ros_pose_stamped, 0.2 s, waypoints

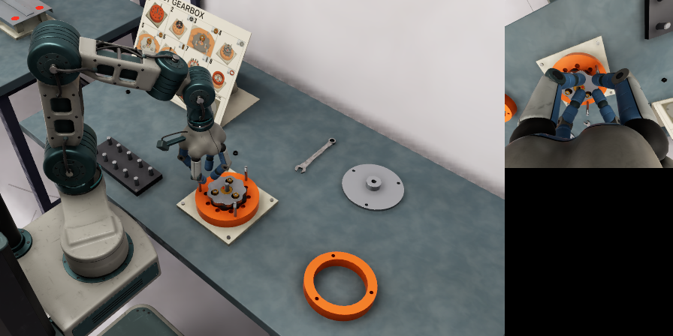R 372 -31 985, 1 0 -100, 90 44 1, 24, tips 0 -21 158, 21 0 157, 0 22 158, -22 0 158. Base. Camera -242 -740 1966, 52 46 -72, 67 -74 0
pose: {position: {x: 0.3719, y: -0.0313, z: 0.9853}, orientation: {x: 0.531, y: 0.848, z: 0.002, w: 0.003}}
gripper: {position: 0.0239}
thumb: {thumb_x: 0.0000, thumb_y: -0.0213, thumb_z: 0.1576}
index: {index_x: 0.0206, index_y: 0.0000, index_z: 0.1574}
middle: {middle_x: 0.0000, middle_y: 0.0216, middle_z: 0.1579}
ring: {ring_x: -0.0219, ring_y: 0.0000, ring_z: 0.1579}
base: {forward: 0.0000, left: 0.0000, turn_left: 0.000}

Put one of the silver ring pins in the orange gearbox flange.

pose: {position: {x: 0.3622, y: 0.0210, z: 0.9822}, orientation: {x: 0.505, y: 0.863, z: -0.001, w: -0.002}}
gripper: {position: 0.0245}
thumb: {thumb_x: 0.0000, thumb_y: -0.0215, thumb_z: 0.1576}
index: {index_x: 0.0209, index_y: 0.0000, index_z: 0.1574}
middle: {middle_x: 0.0000, middle_y: 0.0222, middle_z: 0.1579}
ring: {ring_x: -0.0221, ring_y: 0.0000, ring_z: 0.1578}
base: {forward: 0.0001, left: 0.0000, turn_left: 0.000}
